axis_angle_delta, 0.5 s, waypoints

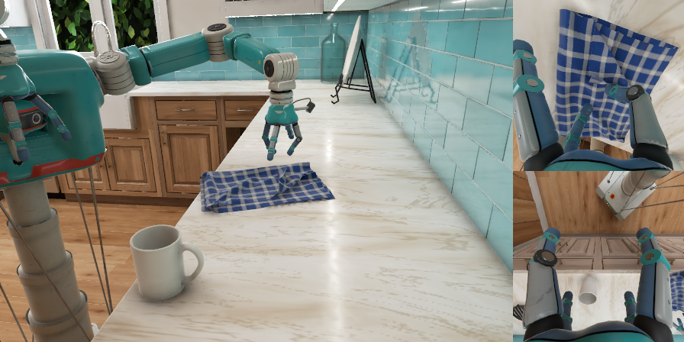R 419 1 233, 0 0 -100, 0 100 0, 126, tips 0 -73 123, 72 0 123, 0 72 123, -72 0 123. L 401 578 92, 0 0 -100, 83 56 0, 29, tips 0 21 123, 96 0 108, 0 -21 123, -96 0 108. Camera 1141 -23 401, -77 53 -36, 58 81 -3

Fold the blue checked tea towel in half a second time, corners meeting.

right position: 0.0 0.0 0.0
left position: -0.3 0.6 -3.4; rotation: 0.01 0.02 1.00 18.5; gripper: 2.9; thumb: 0.0 0.0 0.0; index: 0.0 0.0 0.0; middle: 0.0 0.0 0.0; ring: 0.0 0.0 0.0
